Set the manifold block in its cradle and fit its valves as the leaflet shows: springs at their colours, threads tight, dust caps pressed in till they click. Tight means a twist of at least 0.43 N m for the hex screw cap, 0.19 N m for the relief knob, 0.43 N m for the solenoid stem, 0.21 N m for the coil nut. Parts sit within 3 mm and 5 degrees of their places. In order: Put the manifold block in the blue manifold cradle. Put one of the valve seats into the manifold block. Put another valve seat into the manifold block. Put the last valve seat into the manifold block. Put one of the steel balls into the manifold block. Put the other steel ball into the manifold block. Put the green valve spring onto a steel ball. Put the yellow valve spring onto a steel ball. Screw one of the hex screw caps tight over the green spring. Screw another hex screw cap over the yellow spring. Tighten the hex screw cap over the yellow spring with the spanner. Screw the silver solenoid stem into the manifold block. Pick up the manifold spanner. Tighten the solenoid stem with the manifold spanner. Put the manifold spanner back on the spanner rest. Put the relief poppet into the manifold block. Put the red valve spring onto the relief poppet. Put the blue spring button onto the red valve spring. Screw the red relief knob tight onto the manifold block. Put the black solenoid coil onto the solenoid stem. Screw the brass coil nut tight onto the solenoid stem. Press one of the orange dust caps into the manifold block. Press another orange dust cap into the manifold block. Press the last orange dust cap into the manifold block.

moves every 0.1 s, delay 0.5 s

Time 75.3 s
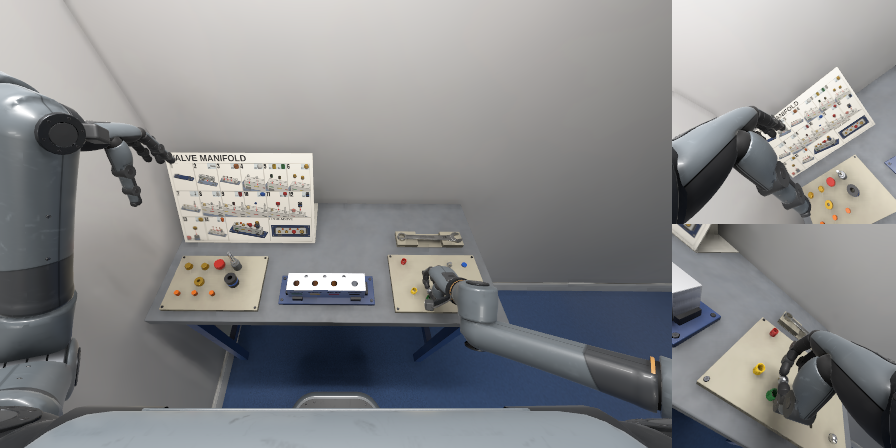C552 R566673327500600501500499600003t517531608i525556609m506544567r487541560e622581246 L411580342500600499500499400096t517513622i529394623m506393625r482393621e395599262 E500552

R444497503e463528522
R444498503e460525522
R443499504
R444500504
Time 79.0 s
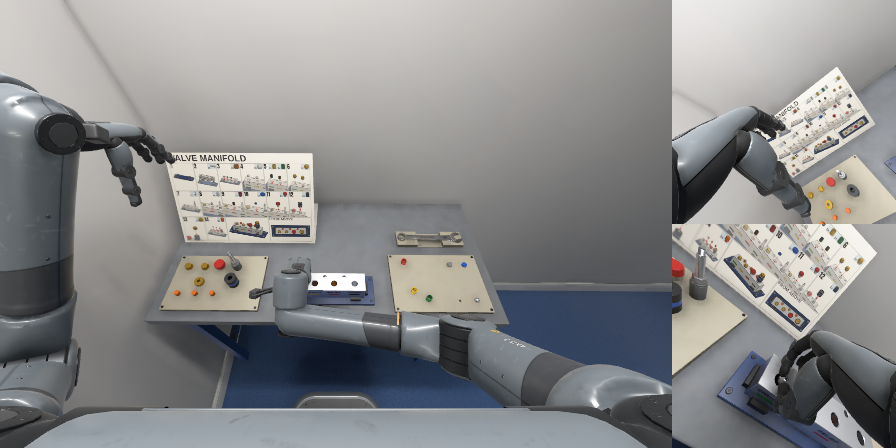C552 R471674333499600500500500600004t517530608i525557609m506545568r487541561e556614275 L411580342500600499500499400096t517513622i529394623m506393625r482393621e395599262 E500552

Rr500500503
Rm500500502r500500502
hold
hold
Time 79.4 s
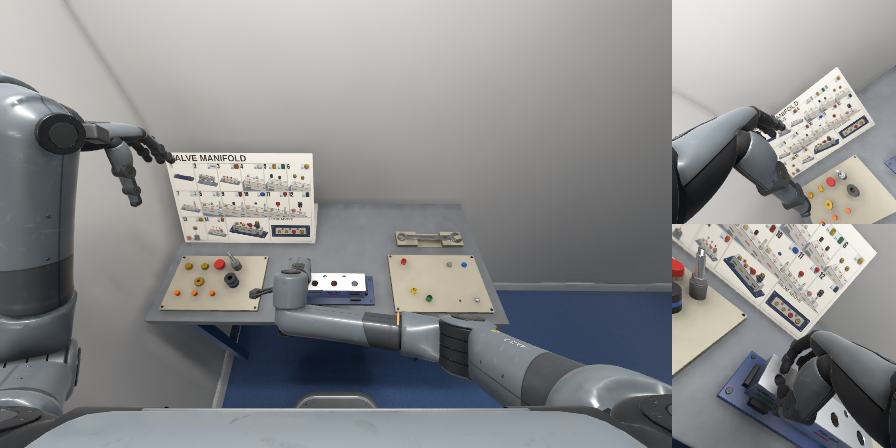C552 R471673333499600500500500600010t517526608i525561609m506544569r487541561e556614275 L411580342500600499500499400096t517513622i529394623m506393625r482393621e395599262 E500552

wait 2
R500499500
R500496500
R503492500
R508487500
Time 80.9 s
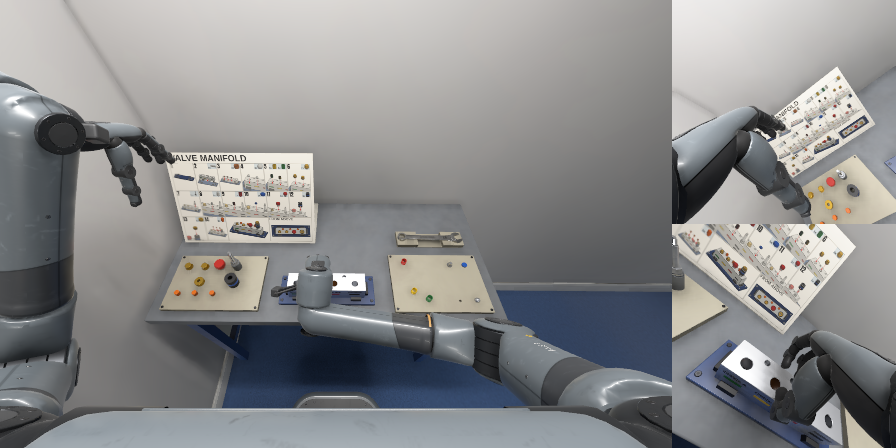C552 R487668332499600501500499600016t518524608i526569609m506544574r487540566e570614273 L411580342500600499500499400096t517513622i529394623m506393625r482393621e395599262 E500552

R553501497e538478481
R553501497e535476481
R552502497e532473481
R552503497
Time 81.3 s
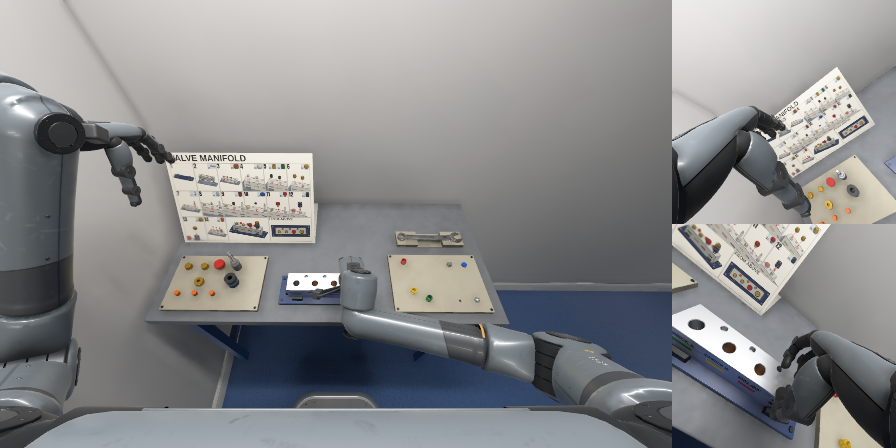C552 R510668331499600501500499600016t518524608i526569609m506544575r487540566e589610266 L411580342500600499500499400096t517513622i529394623m506393625r482393621e395599262 E500552

R553503497
R553504496
R553504496
R553504497e518469487
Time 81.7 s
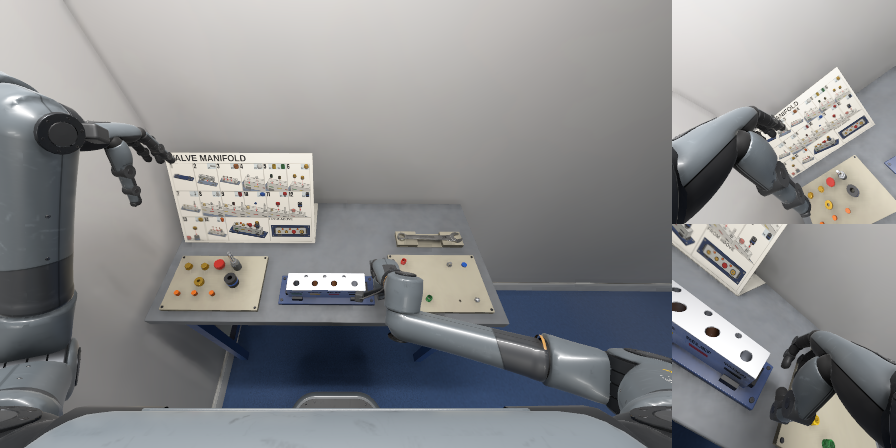C552 R533669329499600501500499600016t518524608i526569609m506544574r487540566e606600258 L411580342500600499500499400096t517513622i529394623m506393625r482393621e395599262 E500552

R553504497
R553504497
R552504497
R552504497
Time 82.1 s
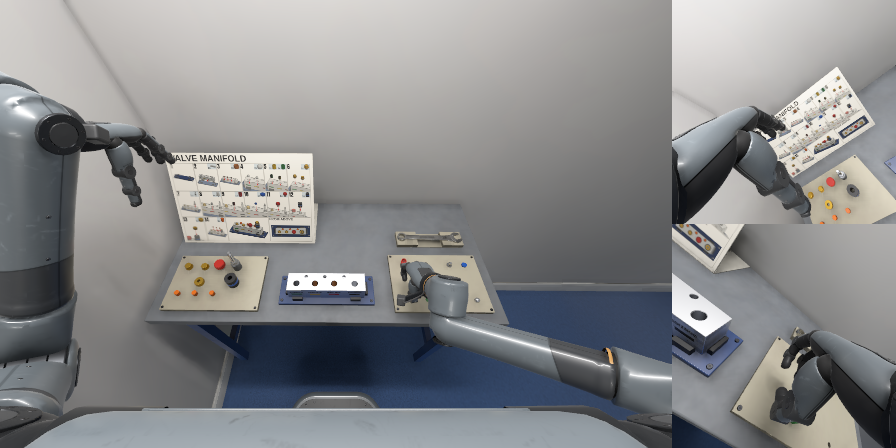C552 R555670328499600501500499600016t518524608i526569609m506544574r487540566e618588249 L411580342500600499500499400096t517513622i529394623m506393625r482393621e395599262 E500552

R552504496
R551504497
R549504497
R539507498
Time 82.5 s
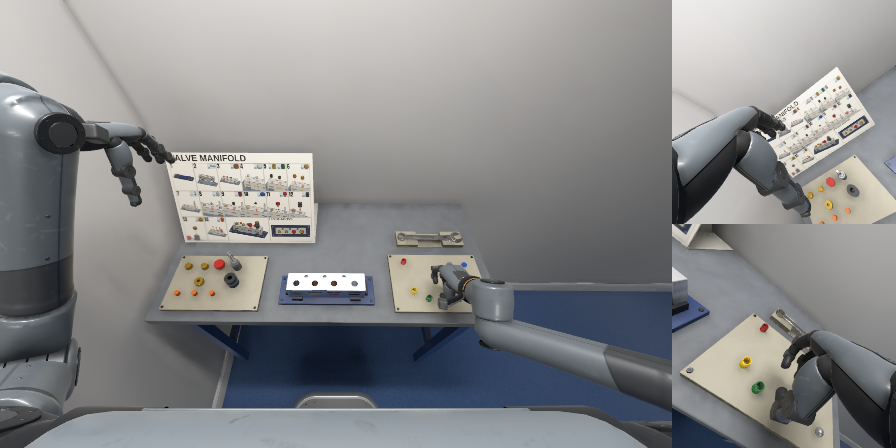C552 R575672327499600500499500600016t518524608i526569609m506544575r487540566e624575243 L411580342500600499500499400096t517513622i529394623m506393625r482393621e395599262 E500552

R523513498
R510513499
R503507499
R501501500500500499500
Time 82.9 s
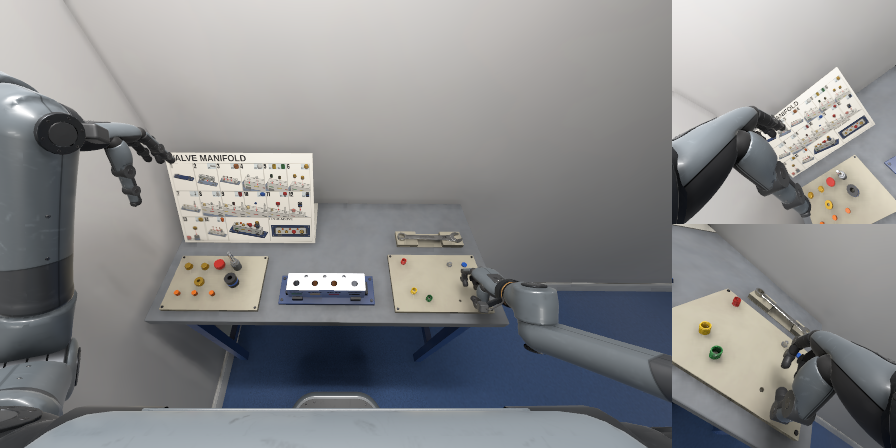C552 R598674326499600500499500600016t518524608i526569609m506544574r487540566e627568238 L411580342500600499500499400096t517513622i529394623m506393625r482393621e395599263 E500552

R499500500
hold
hold
hold
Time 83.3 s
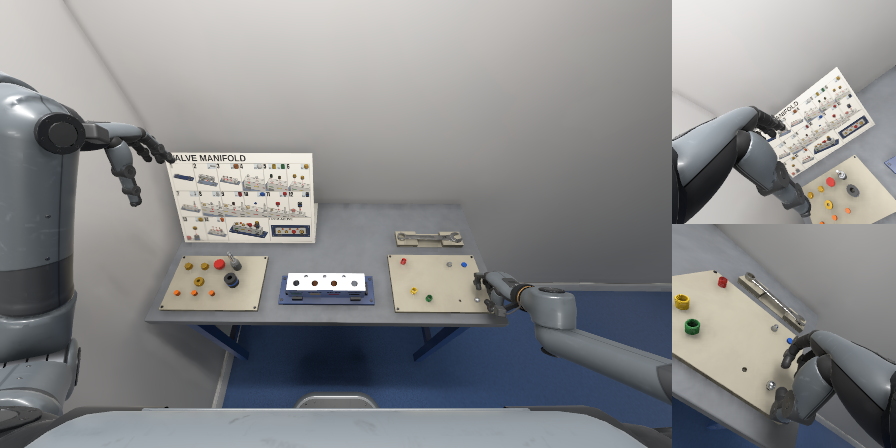C552 R610678325499600500500500600016t518524608i526569609m506544575r487540566e626571236 L411580342500600499500499400096t517513622i529394623m506393625r482393621e395599263 E500552

R499507501t500501500i500499500
R498513501t500503499i500497498m500500499r500500499
R499515500t500502500i500497500m500500501r500500501
R500513500t500501500i500499500m500500501r500500501
R500511500t500503499i500497499m500500499r500500499
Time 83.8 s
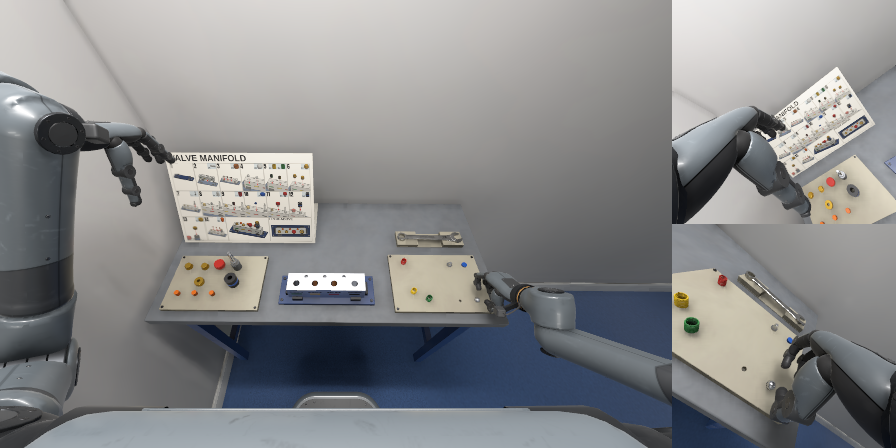C552 R610679325500600500499500600016t518524608i526569609m506544574r487540566e626571236 L411580342500600499500499400096t517513622i529394623m506393625r482393621e395599262 E500552

R500510500t500499500i500499500m500501500r500499500
R500506500t500501500i500498500m500500499r500500499
R500502500i500501501m500500501r500500501
hold
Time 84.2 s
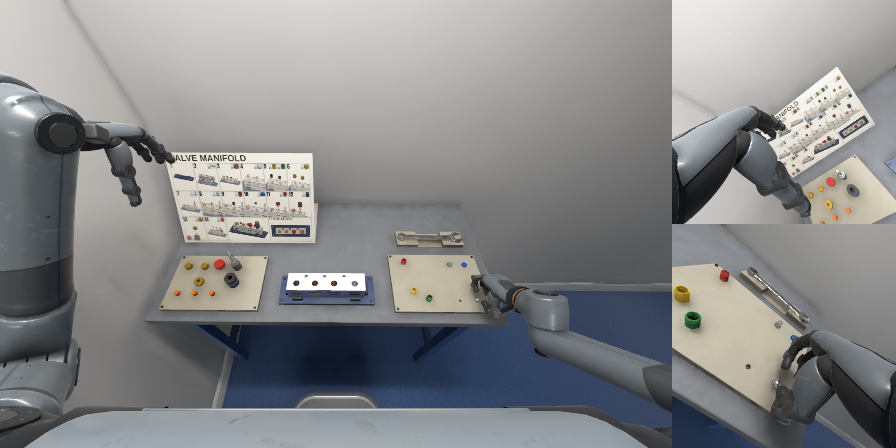C552 R609683325500600500499500600013t518526607i526566608m506544574r487540566e625575236 L411580342500600499500499400096t517513622i529394623m506393625r482393621e395599262 E500552

hold
Rt500502500i500497500
Rt499505500i499495500
Ri500495500
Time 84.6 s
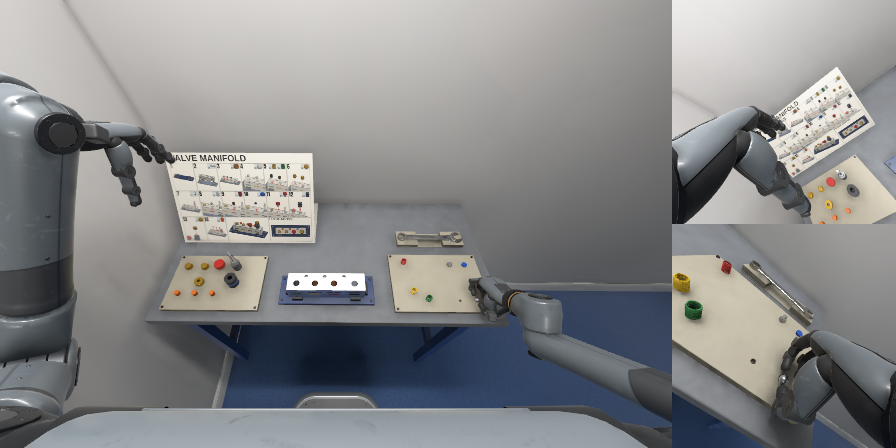C552 R609687325500600500500500600011t518526607i526565608m506544574r487540566e623579236 L411580342500600499500499400096t517513622i529394623m506393625r482393621e395599263 E500552

Rt500503500i500495500
Rt500497500i499495500
Ri500497500
R500500500t501500499i500499498m500500499r500500499
Rt501503499i500499498m500500497r500500497
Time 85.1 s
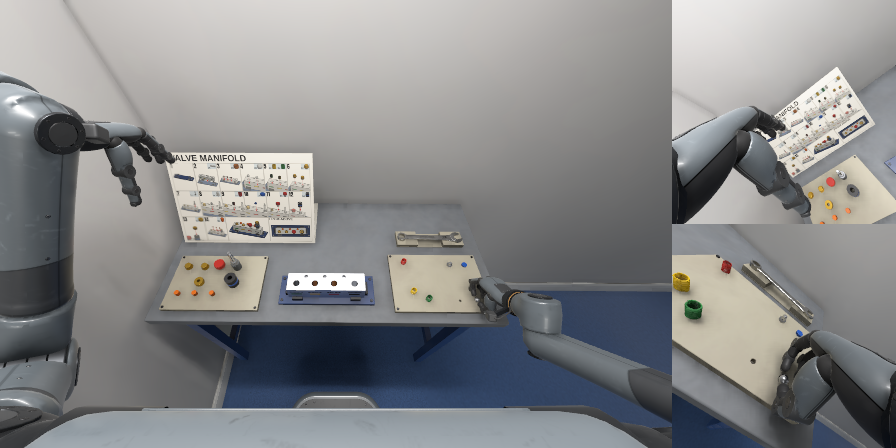C552 R609687325500600500499500600007t518529607i525562609m506544575r487540567e623580236 L411580342500600499500499400096t517513622i529394623m506393625r482393621e395599262 E500552

Rt500502500i500500499
Rt500502500i500498500m500500497r500500497
R500499500m500500497
R500496500m500500497r500501498
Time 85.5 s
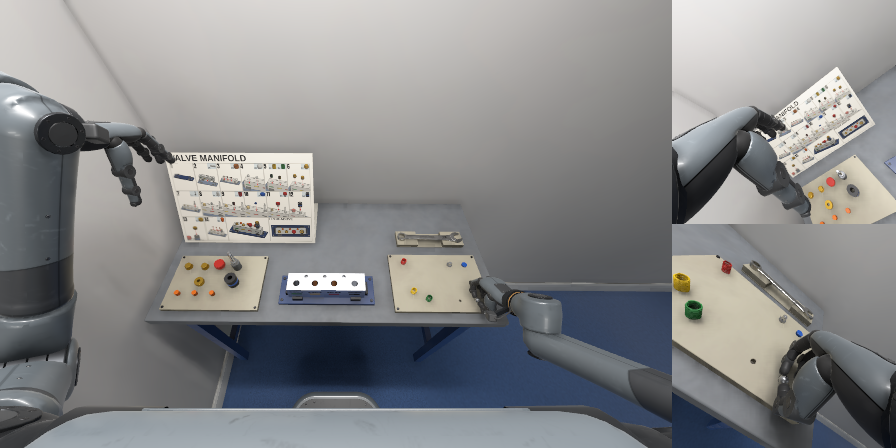C552 R609687325500600500499500600005t517529607i525558609m506544575r487540567e623579236 L411580342500600499500499400096t517513622i529394623m506393625r482393621e395599263 E500552

R500493500t500503499i500497499
R500490500
R499488500
R494484501e506482505
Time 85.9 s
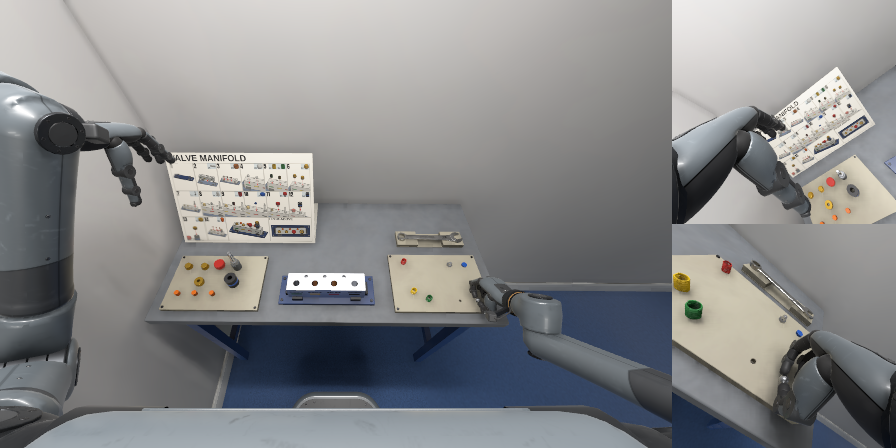C552 R609687325500600500499500600004t517530607i525558608m506544572r487540564e623579236 L411580342500600499500499400096t517513622i529394623m506393625r482393621e395599262 E500552

R486481501
R470484502
R454490502
R446492504
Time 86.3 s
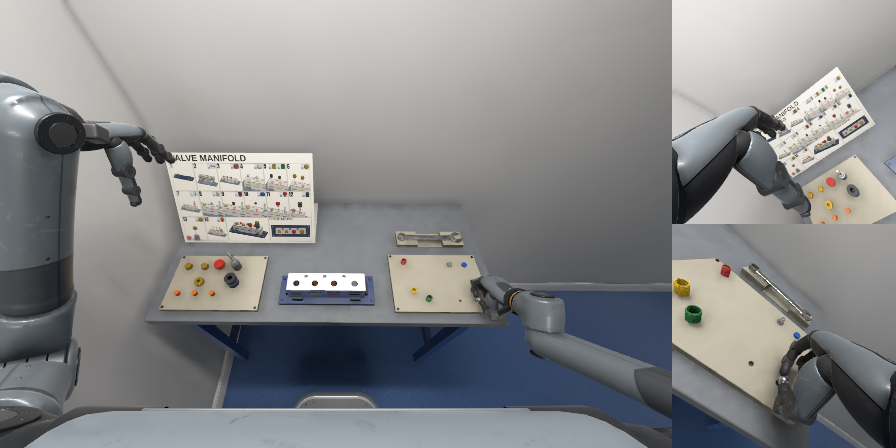C552 R609685325500600500499500600003t517530607i525557609m506544569r487541562e624577236 L411580342500600499500499400096t517513622i529394623m506393625r482393621e395599262 E500552

R445493504
R444493504t501504499i500497498m500500499r500500498e494515514
R444493504i500496498m500500498r500501498
R445493504m500500497r500501498
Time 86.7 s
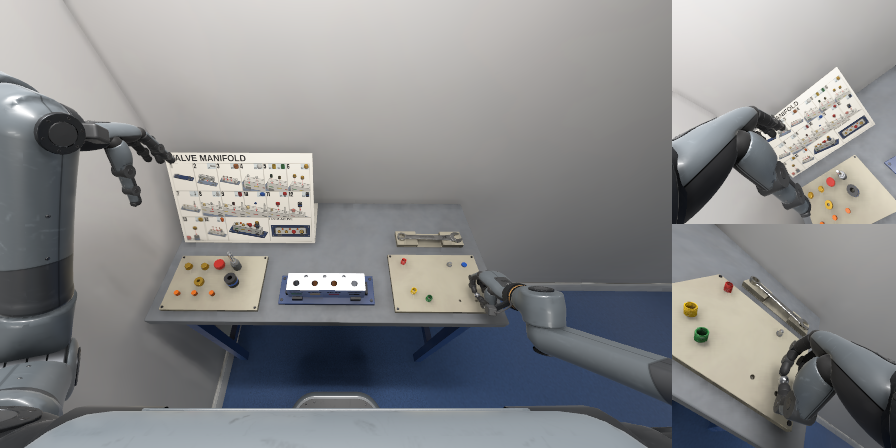C552 R605678325500600500500500600003t517531607i525557609m506544569r487541562e626570238 L411580342500600499500499400096t517513622i529394623m506393625r482393621e395599263 E500552

R445493503t501504499r500501498
R444493503m500501498r500501498e483527518
R444493504t501505498i499495497m500501498r500500498e480528520
R444493504r500500498e476530520
